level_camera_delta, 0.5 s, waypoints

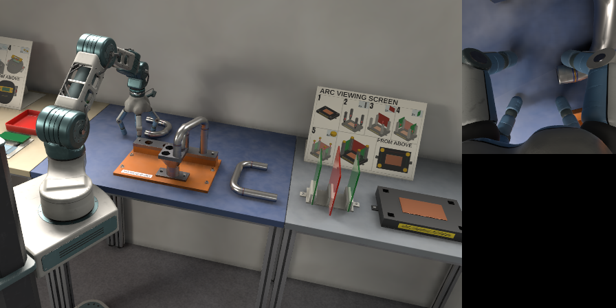R -306 815 1532, 0 100 1, 24 0 -97, 90, tips 0 -55 157, 56 0 158, 0 54 158, -55 0 158. Base. Camera 1695, 5 50 86, 100 -9 0

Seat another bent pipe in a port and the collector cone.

R510462508501502502475t500513500i500500500m500488500r512500500 B500500500
